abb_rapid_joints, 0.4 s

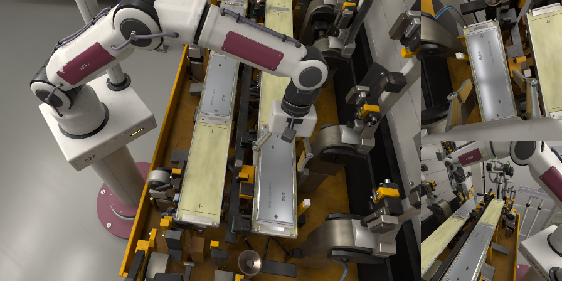R joints -41 45 62 162 -72 -88, 561 362 358, 21 -21 -96, -71 -71 0, 108. Camera 713 14 1014, -41 32 -85, 60 80 1
MoveAbsJ [-41.0,45.4,61.8,162.0,-72.4,-88.4], vmax, fine, tool0;
g_MoveTo 107.8;

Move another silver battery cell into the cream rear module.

MoveAbsJ [-48.9,35.6,76.4,161.7,-70.3,-79.4], vmax, fine, tool0;
